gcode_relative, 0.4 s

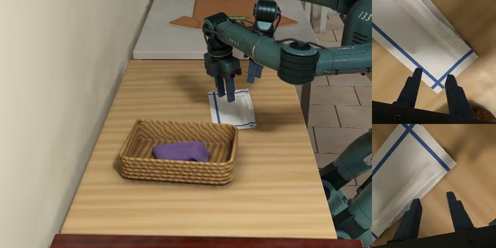R 408 -47 79, 12 -6 -99, -47 -88 0, 39. L 495 105 82, -13 -8 -99, -59 81 1, 36. Base. Camera 507 1676 758, 6 -90 -44, -100 -6 -2

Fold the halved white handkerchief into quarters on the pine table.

T1 G91 G1 X13.0 Y26.9 Z-8.2 A-1.2 B-1.8 C13.3 S35.9
T2 G91 G1 X16.6 Y-31.1 Z-10.2 A-1.4 B1.8 C-13.7 S36.3
